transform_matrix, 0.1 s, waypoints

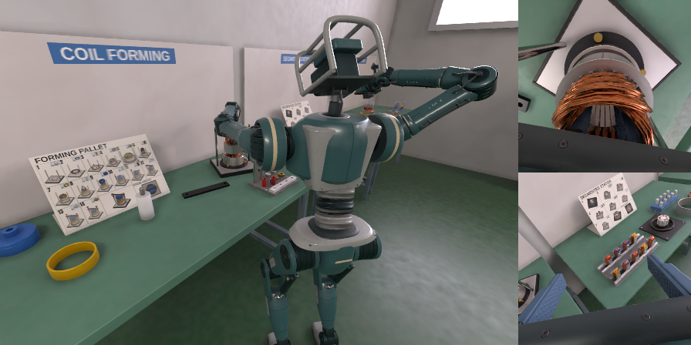R 405 -320 444, 88 0 -47, 1 -100 0, 110. L 638 260 145, -1 0 -100, 59 -81 0, 28. Base. Camera -675 419 599, 88 -21 -43, -23 -97 2
right matrix: 0.468 0.005 0.884 0.405 0.005 -1.000 0.004 -0.320 0.884 0.003 -0.468 0.444; gripper: 0.110
left matrix: 0.808 0.589 -0.009 0.638 0.589 -0.808 -0.005 0.260 -0.010 -0.002 -1.000 0.145; gripper: 0.028
base: 0.000 0.000 0.000

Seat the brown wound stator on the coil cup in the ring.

right matrix: 0.472 0.009 0.882 0.403 0.018 -1.000 0.001 -0.321 0.882 0.015 -0.472 0.444
left matrix: 0.807 0.591 0.003 0.636 0.591 -0.807 -0.009 0.259 -0.003 0.009 -1.000 0.145; gripper: 0.068
base: 0.000 0.000 -0.001
